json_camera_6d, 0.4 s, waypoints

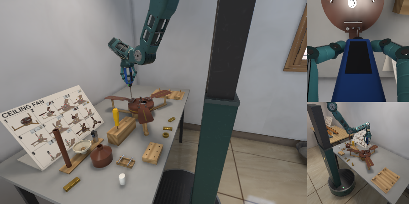R -170 -153 975, 3 91 41, -76 29 -58, 40, tips 0 -29 152, 27 15 152, -21 12 156. Base. Camera 1249, -3 -91 -41
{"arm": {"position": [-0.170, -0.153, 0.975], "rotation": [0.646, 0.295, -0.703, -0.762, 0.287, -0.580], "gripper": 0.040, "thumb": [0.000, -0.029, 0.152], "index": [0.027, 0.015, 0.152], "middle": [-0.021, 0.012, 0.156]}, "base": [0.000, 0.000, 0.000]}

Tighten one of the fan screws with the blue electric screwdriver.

{"arm": {"position": [-0.172, -0.143, 0.979], "rotation": [0.650, 0.332, -0.684, -0.760, 0.272, -0.590], "gripper": 0.024, "thumb": [0.000, -0.003, 0.140], "index": [-0.006, -0.003, 0.133], "middle": [-0.009, 0.005, 0.152]}, "base": [0.000, 0.000, -0.001]}
